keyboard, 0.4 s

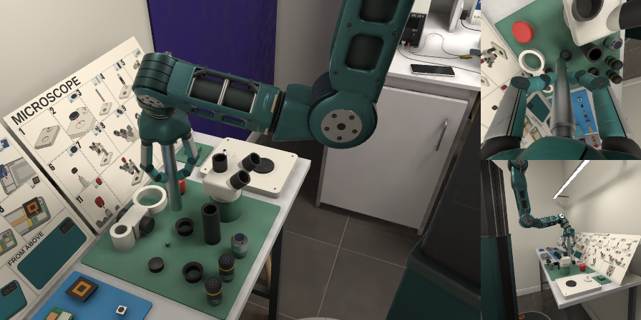R -141 517 606, 0 100 -1, 26 0 -96, 18, tips 0 -17 152, 16 9 152, -15 9 152. Base. Camera 677, -1 63 78, 100 1 0

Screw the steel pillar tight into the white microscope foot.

> d33 r16 w90 q1 x15
